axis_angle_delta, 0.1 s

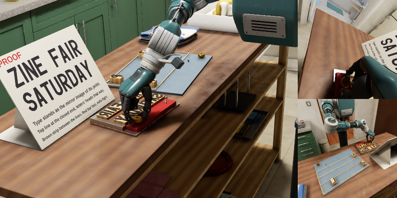R 365 168 40, 0 0 -100, 52 85 0, 18, tips 14 23 124, 15 70 126, 7 43 73, -10 41 64, -22 40 57. Base. Camera -291 1236 664, 45 -79 -41, -88 -48 -5

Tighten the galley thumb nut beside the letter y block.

position: 0.0 0.0 0.0; rotation: 0.01 0.01 1.00 10.0; thumb: 0.0 -0.1 0.0; index: 0.0 -0.1 0.0; middle: 0.0 0.0 0.1; ring: 0.0 0.0 0.1; little: 0.0 0.0 0.1
base: 0.0 0.0 0.0
